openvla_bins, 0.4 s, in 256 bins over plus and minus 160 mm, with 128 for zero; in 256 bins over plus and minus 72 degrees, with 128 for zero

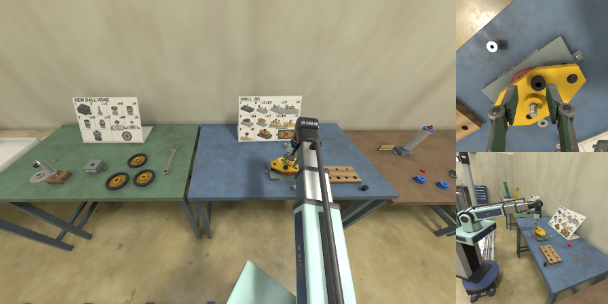R 315 56 775, 0 70 71, -85 -38 37, 38. Base. Camera 716, 0 -70 -71

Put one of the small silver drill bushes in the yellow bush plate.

146 158 105 128 110 110 100 128 128 128
